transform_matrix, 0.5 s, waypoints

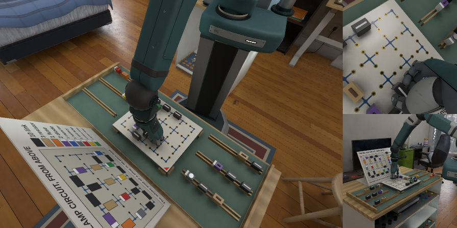R 560 -121 73, -8 -60 -80, 11 79 -60, 11, tips 18 51 119, 23 77 99, 5 78 105. Base. Camera 785 68 599, -53 -20 -83, -43 90 5
matrix: -0.991 0.109 -0.084 0.560 0.137 0.791 -0.596 -0.121 0.002 -0.602 -0.799 0.073; gripper: 0.011; thumb: 0.018 0.051 0.119; index: 0.023 0.077 0.099; middle: 0.005 0.078 0.105
base: 0.000 0.000 0.000

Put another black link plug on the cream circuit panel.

matrix: -0.995 0.082 -0.064 0.560 0.105 0.794 -0.598 -0.119 0.002 -0.602 -0.799 0.068; gripper: 0.000; thumb: 0.019 0.060 0.114; index: 0.023 0.075 0.099; middle: 0.005 0.076 0.105
